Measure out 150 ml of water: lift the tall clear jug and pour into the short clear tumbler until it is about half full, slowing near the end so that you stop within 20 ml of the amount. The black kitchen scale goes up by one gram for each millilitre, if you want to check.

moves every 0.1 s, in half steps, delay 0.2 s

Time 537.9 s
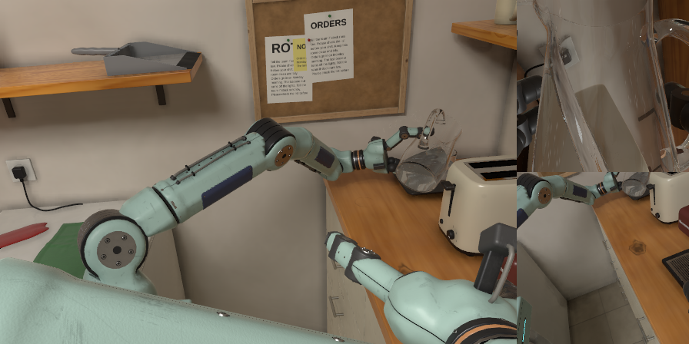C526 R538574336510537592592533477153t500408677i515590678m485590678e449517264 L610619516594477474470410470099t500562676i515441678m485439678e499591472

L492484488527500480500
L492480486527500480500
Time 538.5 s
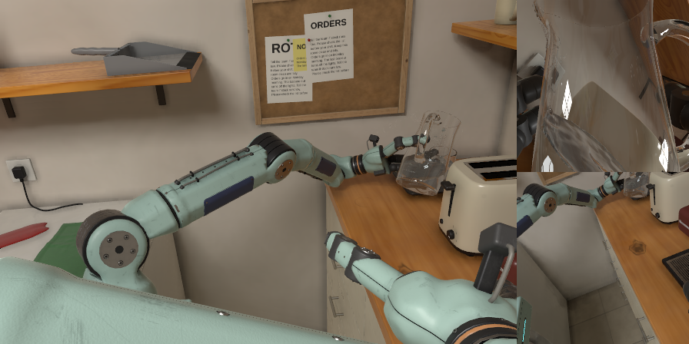C526 R538575336510537592592533477153t500408677i515590678m485590678e449517264 L608616513587465464450435443099t500562676i515441678m485439678e499601474

L498484495527500480500
L497484497527498480500
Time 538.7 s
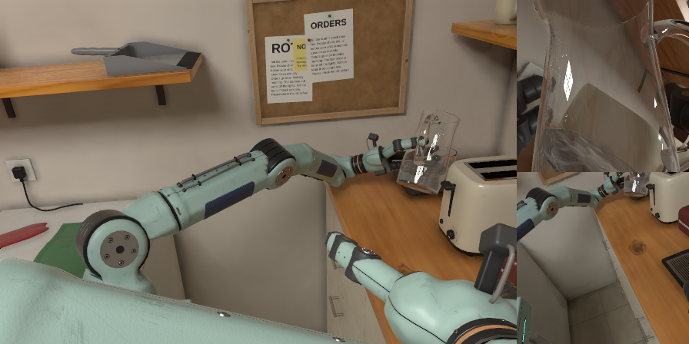C526 R538574336510537592592533477153t500408677i515590678m485590678e448517264 L607615512584463460446446436099t500562676i515441678m485439678e498606476

L495482496524494481500
L493484495523488483500
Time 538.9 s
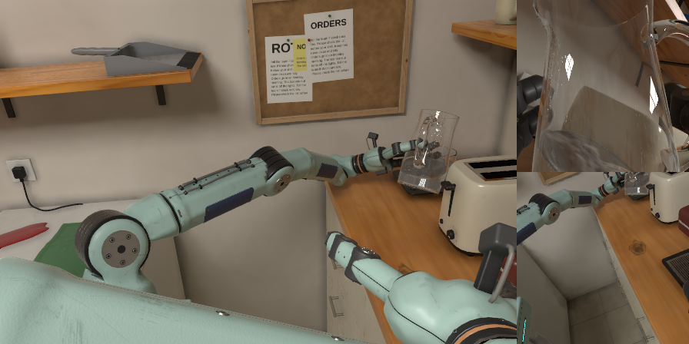C526 R538575336510537592592533477153t500408677i515590678m485590678e448517264 L607614512581461456442458430099t500562676i515441678m485439678e496613478

L493484491525484484500
L488486487519482488500
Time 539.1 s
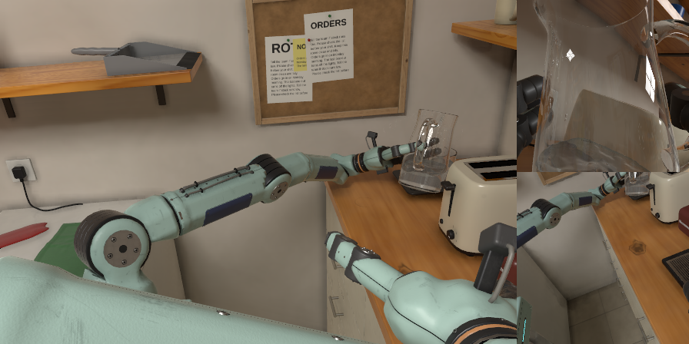C526 R538574336510537592592533477153t500408677i515590678m485590678e448517264 L606613511580460455441466426099t500562676i515441678m485439678e496614479

L484488486514482492500
L483488483513482494500e521430467
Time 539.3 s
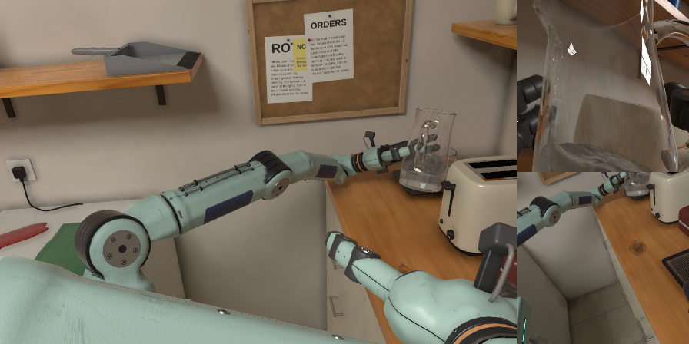C526 R538575336510537592592533477153t500408677i515590678m485590678e449517264 L605612511580459456445480419099t500562676i515441678m485439678e498605476

L482488480510480495500e520432465
L478488479507480498500e515428465
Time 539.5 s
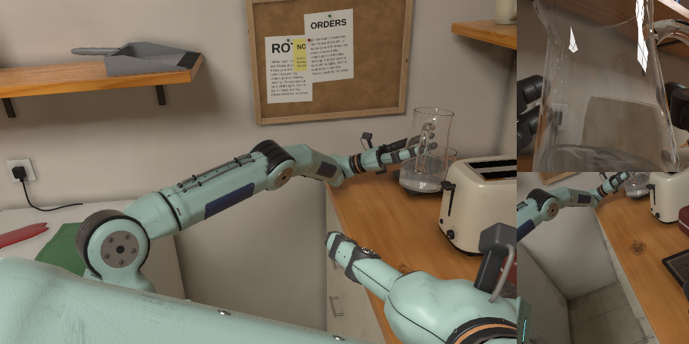C526 R538575336510537592592533477153t500408677i515590678m485590678e449517264 L604612510582459459450484415099t500562676i515442678m485439678e499601474

L475486476507478498500
L469490474507476498500
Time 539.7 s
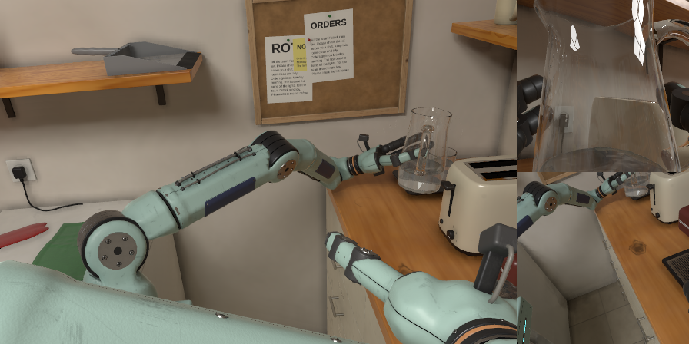C526 R538574336509537592592533477153t500408677i515590678m485590678e448517264 L601612508584459465458490410099t500562676i515442678m485439678e502590468

L466492470507474498500
L463494467507470498500
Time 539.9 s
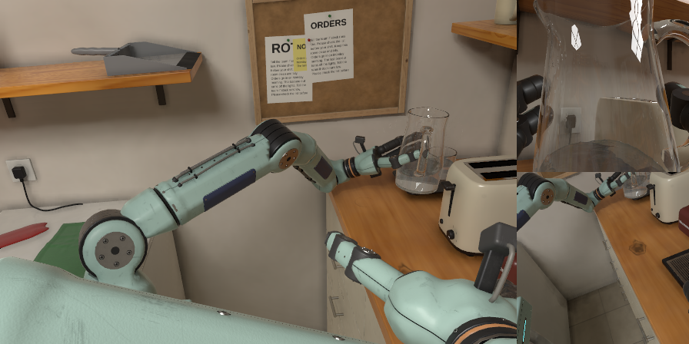C526 R538574336509537592592533477153t500408677i515590678m485590678e449517264 L598611506587459472467493406099t500562676i515442678m485439678e502581464

L461494462507468498500
L458496459504468500500
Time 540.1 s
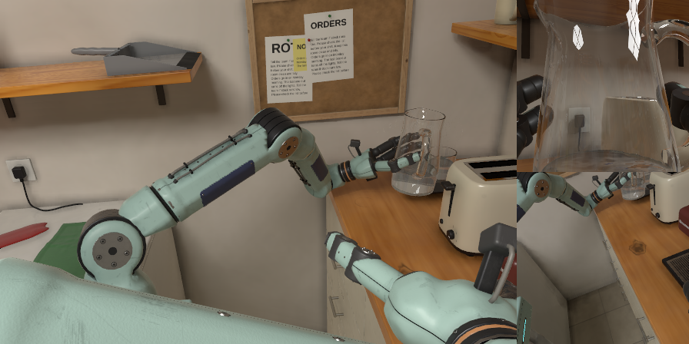C526 R538575336509537592592533477153t500408677i515590678m485590678e449517264 L595611503589460481478496403099t500562676i515442678m485439678e502574460

L456496458500468500500
L454498457500466500500
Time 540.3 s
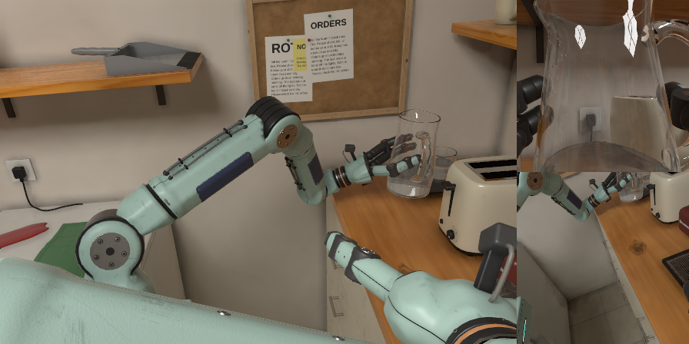C526 R538575336509537592592533477153t500408677i515590678m485590678e449517264 L590611499591460492491499400099t500562676i515442678m485439678e501567456

L456502458500466500500
L458506457498466499500e509480454
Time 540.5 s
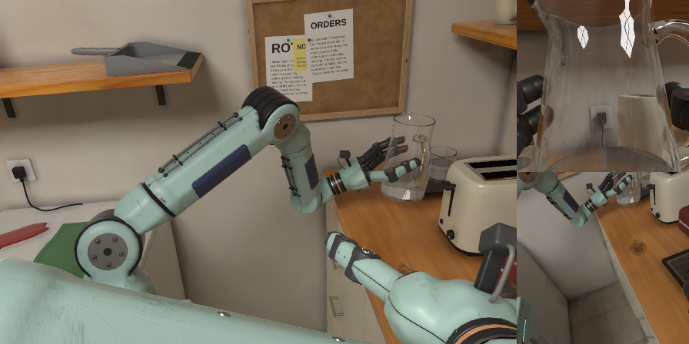C526 R538574336509537592592533477153t500408677i515590678m485590678e449517264 L585612495592460504504499400099t500562676i515442678m485440678e500561452

L458508459498466499500e514490450
L460512458500466500500e516496451
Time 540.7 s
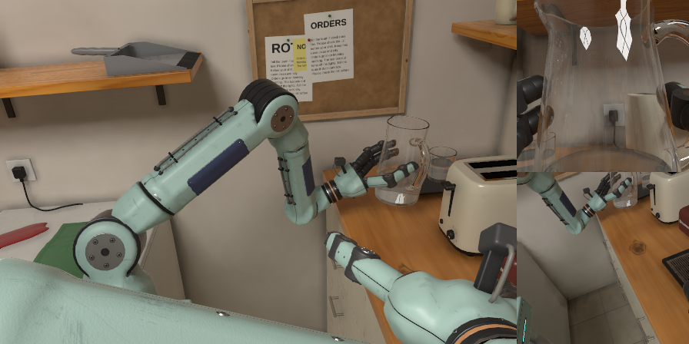C526 R538574336509537592592533477153t500408677i515590678m485590678e449517264 L580613491590460516517500402099t500562676i515442678m485440678e501558447

L461516460500466500500e520508452
L463524463498466499500e524518451
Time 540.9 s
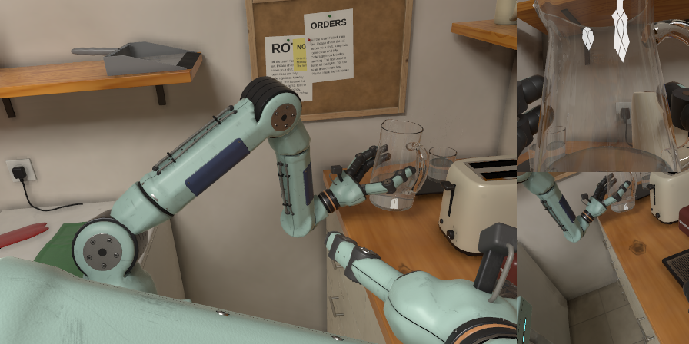C526 R538575336509537592592533477153t500408677i515590678m485590678e449517264 L575614487587460528530500405099t500562676i515442678m485440678e502557441

L466530466498466499500e529530451
L473538471498468499500e532542454
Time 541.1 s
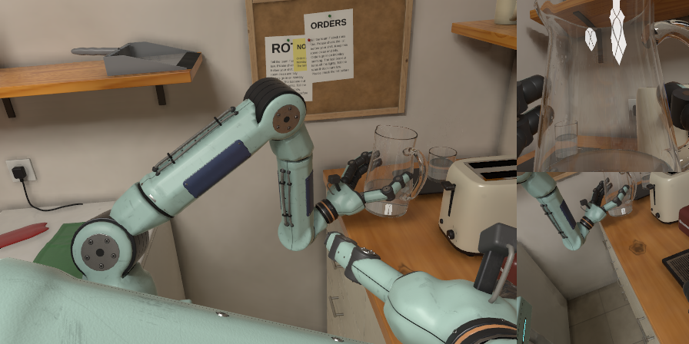C526 R538574336510537592592533477153t500408677i515590678m485590678e449517264 L571617483583460539543500409099t500563676i515442678m485440678e505558436

L479544475498470499500e533550463
L487542482498478499500e526548476
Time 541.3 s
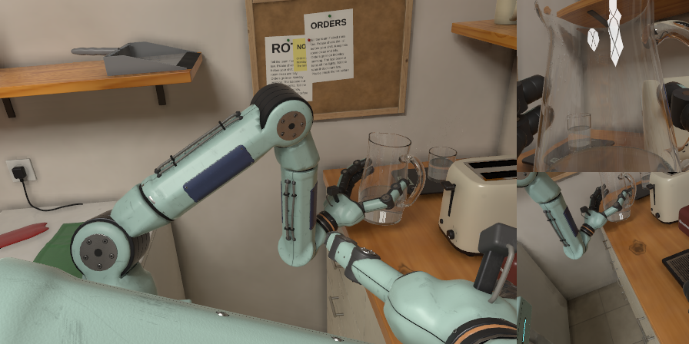C526 R538574336510537592592533477153t500408677i515590678m485590678e449517264 L567621480577460549554500416099t500563676i515442678m485440678e509562431

L495532492498486499500e518542487
L499518497498492499500e509528499
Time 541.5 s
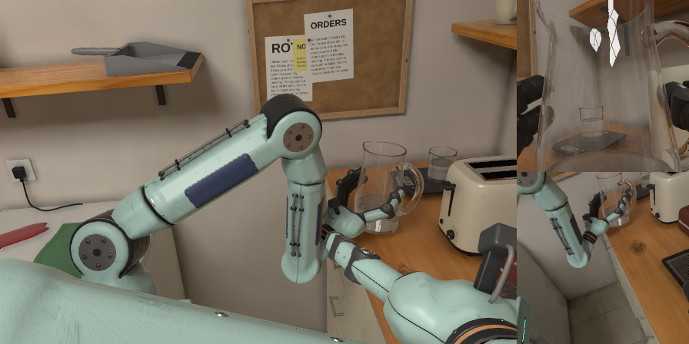C526 R538574336510537592592533477153t500408677i515590678m485590678e449516264 L565626478572460557562500422099t500563676i515442678m485440678e512567427

L500508500e504516501
Le503512503
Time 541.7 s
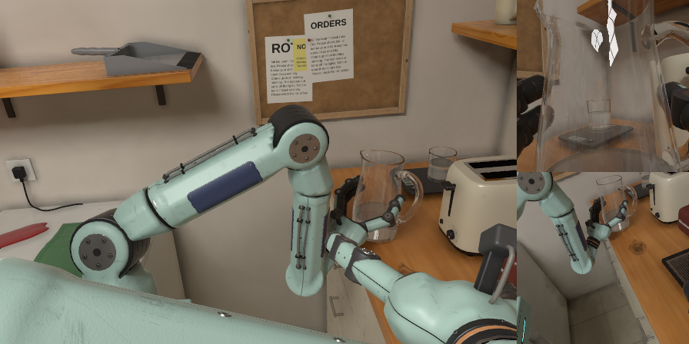C526 R538575336510537592592533477153t500408677i515590678m485590678e449517264 L564629477569460560566499425099t500563676i515442678m485440678e513569426

L502504501499500502500e500508506
Le502508505
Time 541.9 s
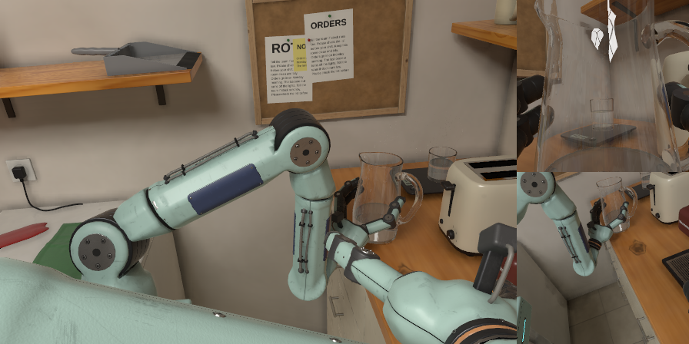C526 R538574335510537592592533477153t500408677i515590678m485590678e449516264 L564630477568459561566499425099t500563676i515442678m485440678e513570426

hold
L502496501497500501500
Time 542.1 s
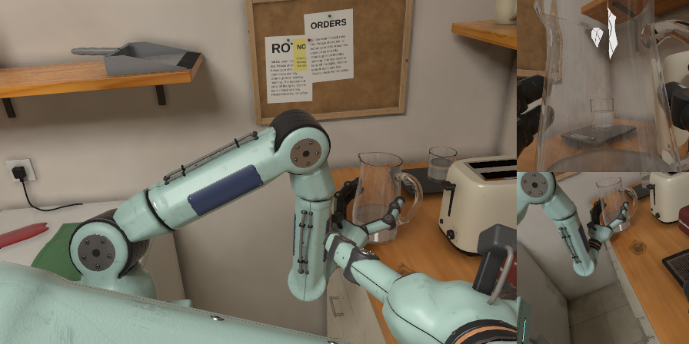C526 R538574335510537592592533477153t500408677i515590678m485590678e449517264 L564630477568459561567499425099t500563676i515442678m485440678e513570426

hold
hold
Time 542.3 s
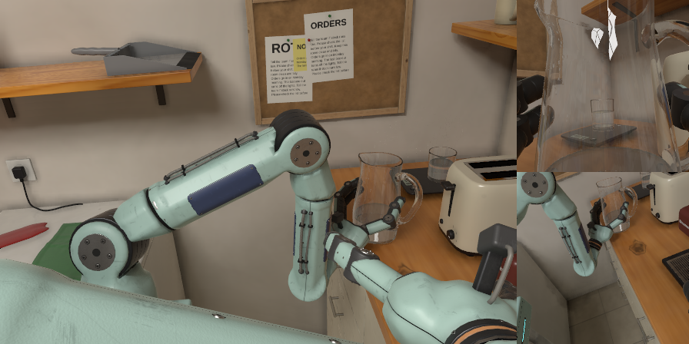C526 R538574335510537592592533477153t500408677i515590678m485590678e449517264 L564630477568459561567499425099t500563676i515442678m485440678e513569427

hold
hold
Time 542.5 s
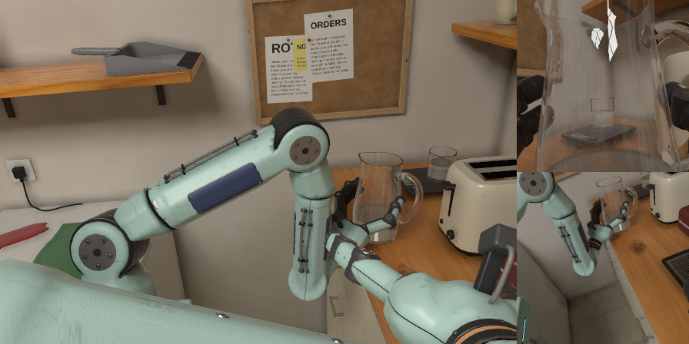C526 R538575336510537592592533477153t500408677i515590678m485590678e449517264 L564630477568460562567499426099t500563676i515443678m485440678e513569427

hold
L500496500497500501500
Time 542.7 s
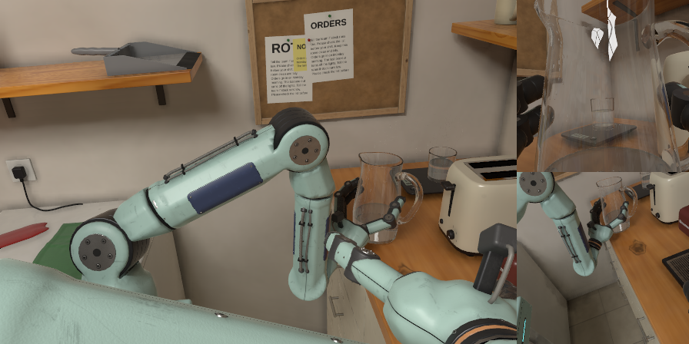C526 R538574336510537592592533477153t500408677i515590678m485590678e449517264 L564630477568460561567499426099t500563676i515443678m485440678e513569427

hold
hold
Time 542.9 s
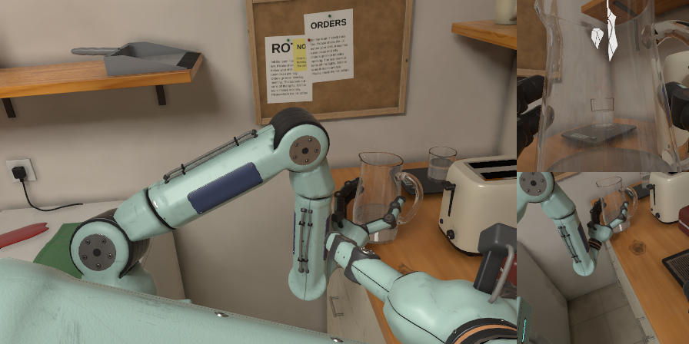C526 R538574336510537592592533477153t500408677i515590678m485590678e449517264 L564630477568460561567499426099t500563676i515443678m485440678e513569427

hold
L500500500501500498500t500477499i500519499m500520499
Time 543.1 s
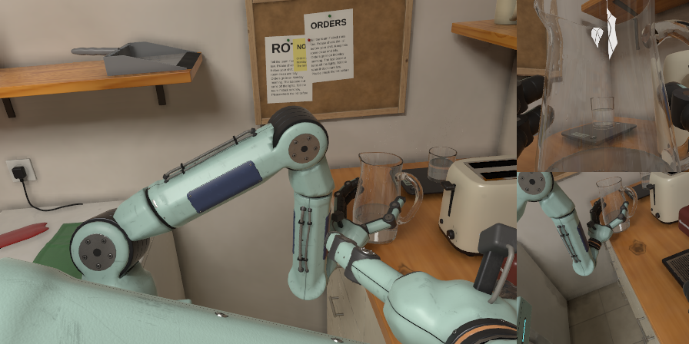C526 R538574336510537592592533477153t500408677i515590678m485590678e449517264 L564630477568461562567499426099t500563676i515443678m485440678e512568428

Lt500495500i500505500m500505500
Lt500501500i500499500m500499500
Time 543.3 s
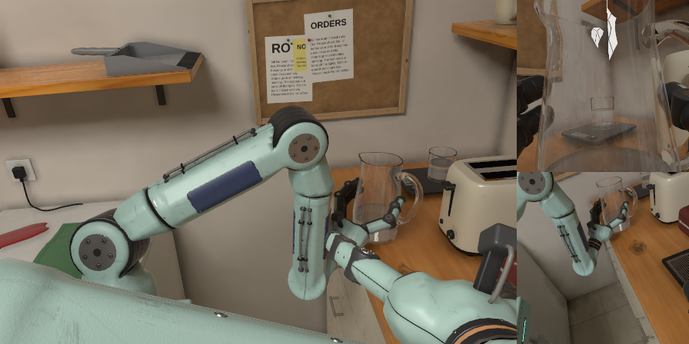C526 R538574336510537592592533477153t500408677i515590678m485590678e449517264 L564630477568461562567499426099t500563676i515443678m485440678e512568428

hold
Li500499500m500499500
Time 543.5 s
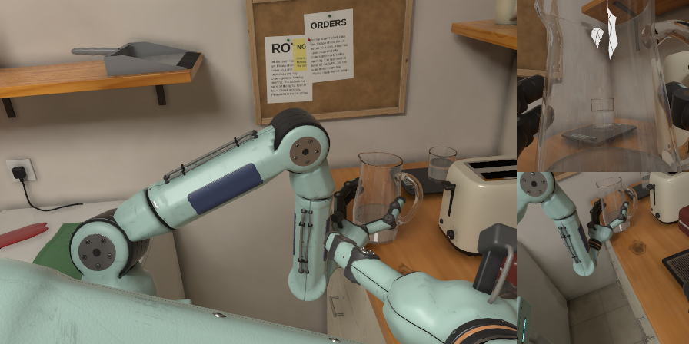C526 R538574336510537592592533477153t500408677i515590678m485590678e449517264 L564630477568460561567499426101t500564676i515442678m485439678e513569427

Lt500500501m500499500
Lt500503500i500497500m500496500
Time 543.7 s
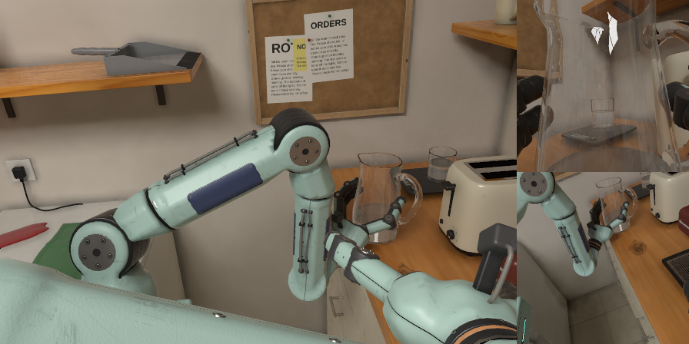C526 R538574336510537592592533477153t500408677i515590678m485590678e449516264 L564629477568460562567499426103t500565676i515440678m485438678e513569427

Lt500506500i500492500m500494500
Lt500507500i500489500m500491500
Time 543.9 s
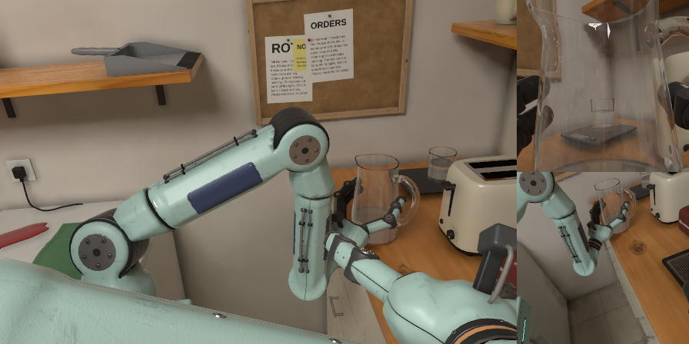C526 R538574336510537592592533477153t500408677i515590678m485590678e449517264 L564629477568460562567499426104t500565676i515440678m485438678e513569427

hold
Lm500497500
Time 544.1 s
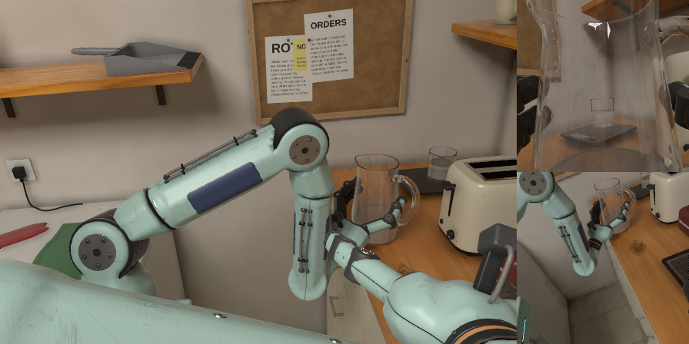C526 R538574336510537592592533477153t500408677i515590678m485590678e449517264 L564629477568460562567499426109t500568676i515437678m485435678e513569427

hold
hold
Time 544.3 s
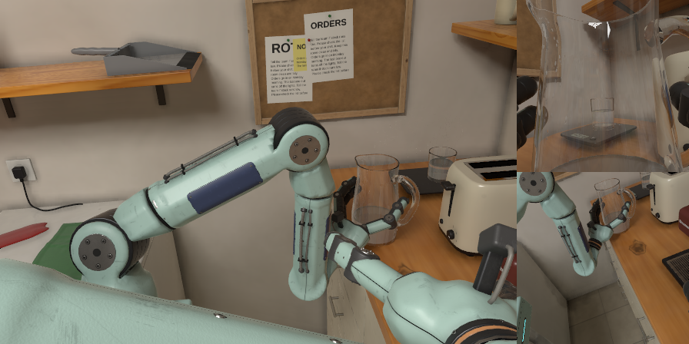C526 R538574336510537592592533477153t500408677i515590678m485590678e449517264 L564630477568460562567499426120t500572676i515429678m485429678e513569427

hold
hold
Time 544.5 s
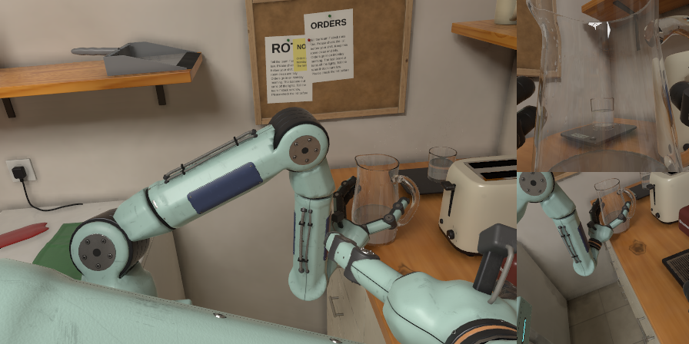C526 R538574336510537592592533477153t500408677i515590678m485590678e449517264 L564630477568460562567499426121t500572676i515429678m485429678e513569427

hold
L498500499m500499500
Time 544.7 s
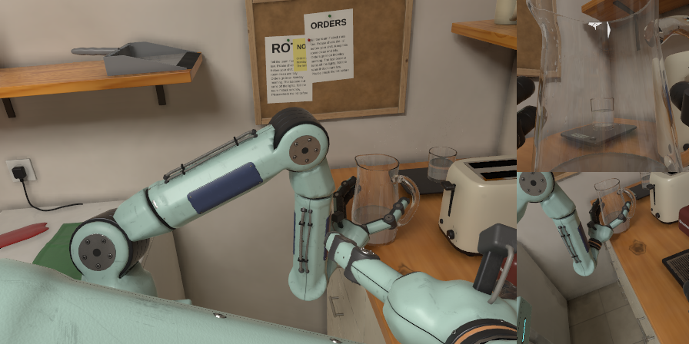C526 R538574336510537592592533477153t500408677i515590678m485590678e449517264 L564630477568460562567499426121t500573676i515429678m485429678e513569427

L492506493502500501500t500504500i500496500m500496500
L482508485t500506500i500494500m500494500
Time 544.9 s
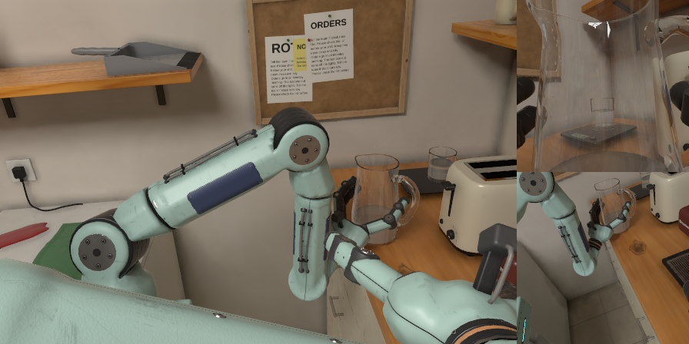C526 R538574336510537592592533477153t500408677i515590678m485590678e449517264 L564630477568460562567499426121t500573676i515429678m485429678e513569427

L470500472499500502500
L458488459497496503500
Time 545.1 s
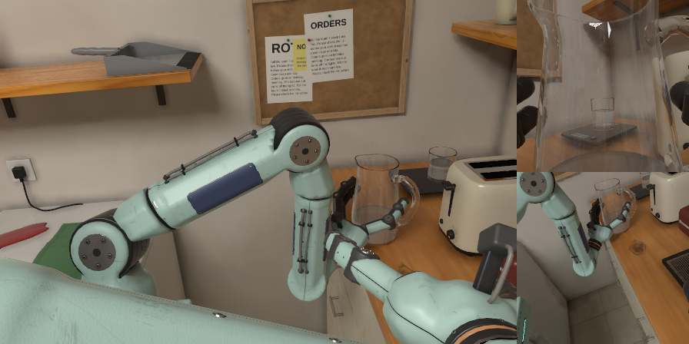C526 R538574336510537592592533477153t500408677i515590678m485590678e449517264 L563631476568460561567500426125t500575676i515427678m485427678e514570424

L447476446493490506500
L448464440492488510500
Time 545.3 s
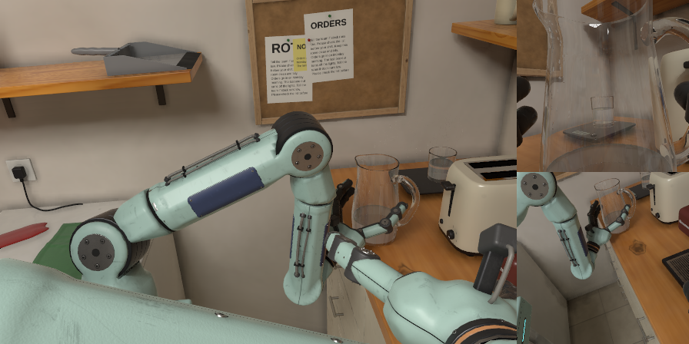C526 R538574336510537592592533477153t500408677i515590678m485590678e449517264 L559630473568461562567500426132t500578676i515424678m485424678e513568420

L454454445492490510500
L465452457493492508500
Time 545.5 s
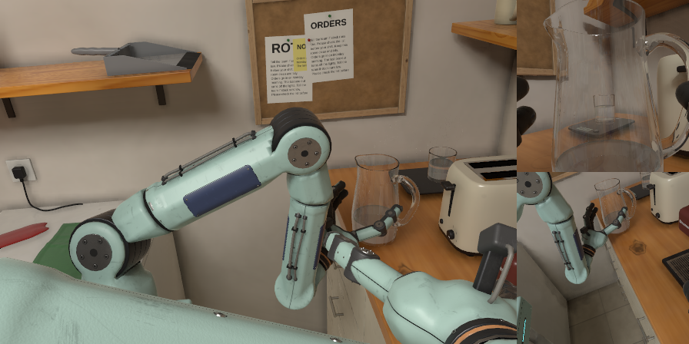C526 R538574336509537592592533477153t500408677i515590678m485590678e449517264 L553627466567465565570500428132t500579676i515423678m485423678e510561417

L478464473494496504500
L488476485
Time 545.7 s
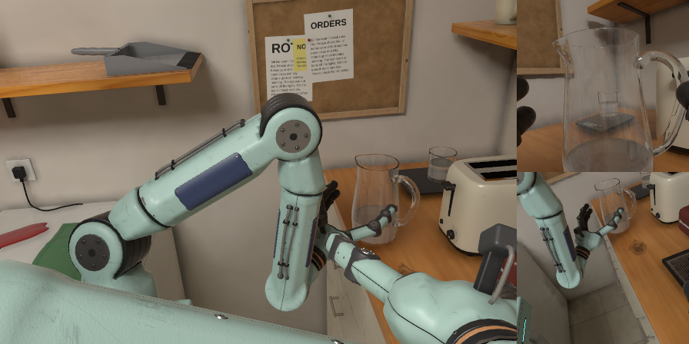C526 R538574335509537592592533477153t500408677i515590678m485590678e449517264 L550624462566469568572500430133t500579676i515423678m485423678e508557417

L496490494498500499500
L498496499
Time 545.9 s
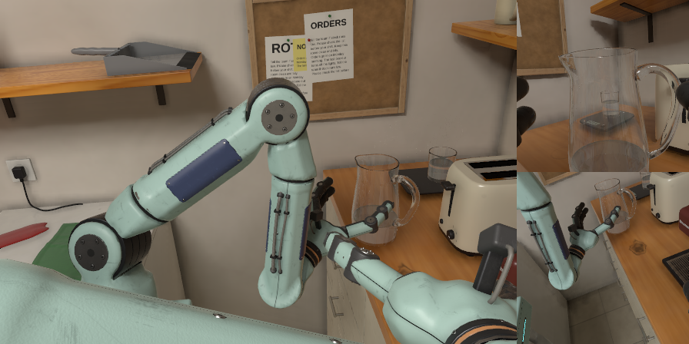C526 R538574336509537592592533477153t500408677i515590678m485590678e449517264 L547619458566472570573500431133t500579676i515423678m485423678e503549417

L500500500500500500500
hold
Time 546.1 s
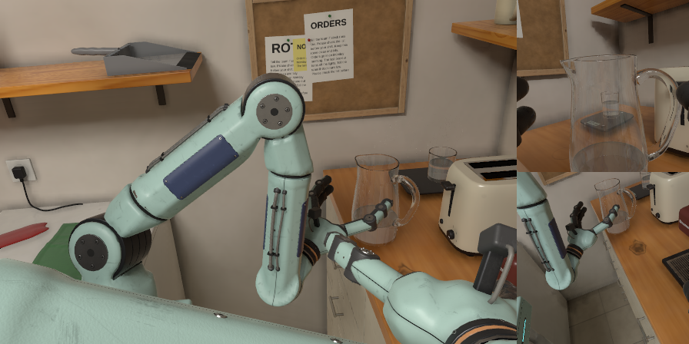C526 R538574336510537592592533477153t500408677i515590678m485590678e449517264 L546618458566473570573500431133t500579676i515423678m485423678e502549418

hold
hold
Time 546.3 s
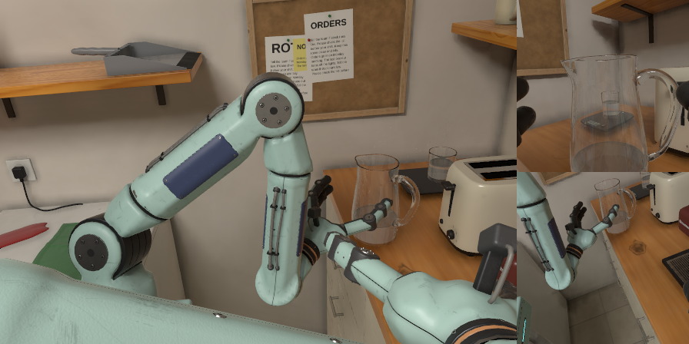C526 R538574336510537592592533477153t500408677i515590678m485590678e449517264 L546618458566473570573500431133t500579676i515423678m485423678e503549417

hold
hold
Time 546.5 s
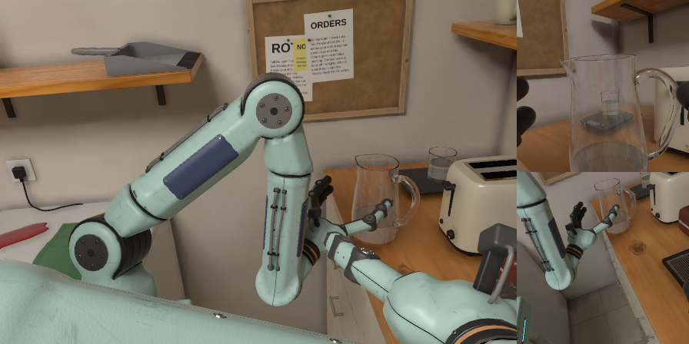C526 R538574336510537592592533477153t500408677i515590678m485590678e449517264 L546618458566473570573500431133t500579676i515423678m485423678e503549417

hold
hold
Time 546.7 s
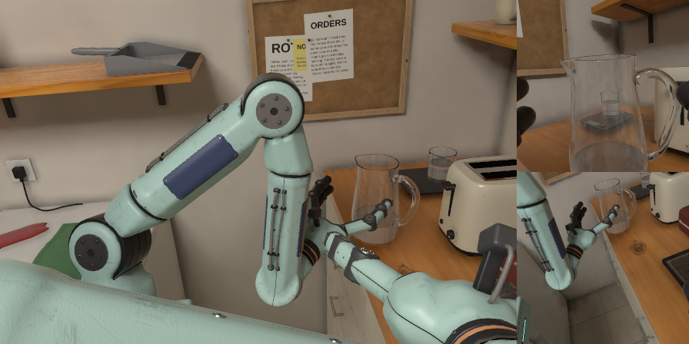C526 R538574336510537592592533477153t500408677i515590678m485590678e449517264 L546618458566472570573500431133t500579676i515423678m485423678e503549417

hold
hold
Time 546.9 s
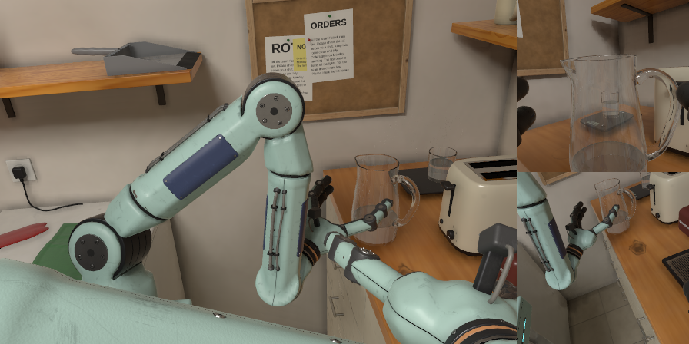C526 R538574336510537592592533477153t500408677i515590678m485590678e449517264 L546618458566472570573500431133t500579676i515423678m485423678e503549417

hold
hold
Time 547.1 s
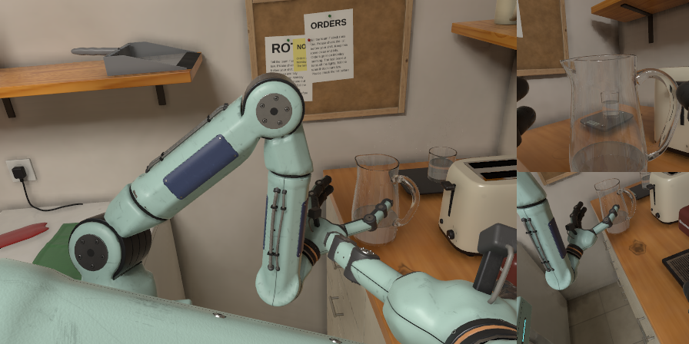C526 R538574336510537592592533477153t500408677i515590678m485590678e449517264 L546618458566472570573500431133t500579676i515423678m485423678e503549417

hold
hold
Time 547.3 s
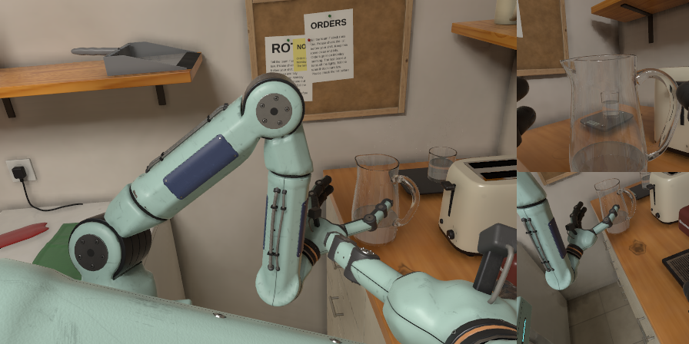C526 R538574336510537592592533477153t500408677i515590678m485590678e449517264 L546618458566472570573500431133t500579676i515423678m485423678e503549417

hold
hold
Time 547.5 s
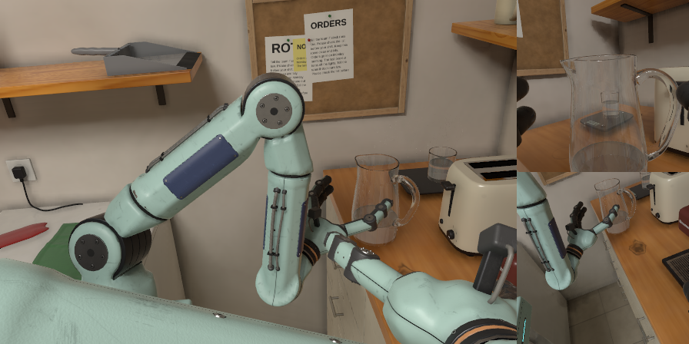C526 R538574336510537592592533477153t500408677i515590678m485590678e449517264 L546618458566472570573500431133t500579676i515423678m485423678e503549417

done
